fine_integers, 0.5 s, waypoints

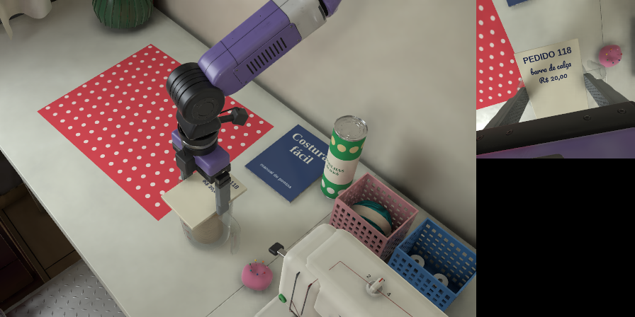R 280 -242 159, 0 0 -100, 1 -100 0, 100. Camera -41 -705 954, 42 47 -78, 75 -66 0
28011,-24153,15948,31408,142,-1,9953

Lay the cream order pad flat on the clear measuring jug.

27995,-24153,16045,31398,150,-3,11000
